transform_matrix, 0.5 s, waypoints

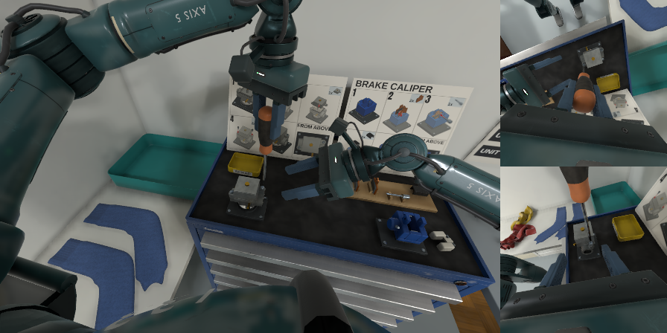R 432 13 127, -3 83 -55, 100 4 0, 66. L 447 74 247, -1 0 -100, 51 86 0, 29. Base. Head 15 44. Camera 109 21 475, 69 18 -70, 25 -97 0
right matrix: -0.024 0.999 -0.031 0.432 0.553 0.039 0.832 0.013 0.833 0.003 -0.554 0.127; gripper: 0.066
left matrix: -0.862 0.506 -0.007 0.447 0.506 0.862 0.000 0.074 0.006 -0.003 -1.000 0.247; gripper: 0.029
base: 0.000 0.000 0.000
head: 0.254 0.770

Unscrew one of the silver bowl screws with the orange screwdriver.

left matrix: -0.880 0.475 -0.003 0.445 0.475 0.880 0.006 0.074 0.006 0.004 -1.000 0.232; gripper: 0.000
